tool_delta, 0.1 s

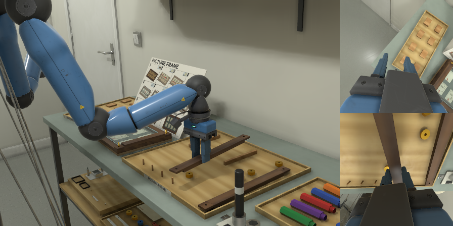R 68 532 1161, 0 100 0, 69 0 -73, 30. L -541 436 1905, 25 82 51, 90 0 -44, 46. Base. Camera 1470, -2 31 95, 100 5 0

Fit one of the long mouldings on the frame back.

R501477499500500484470 L500500500 B500500500
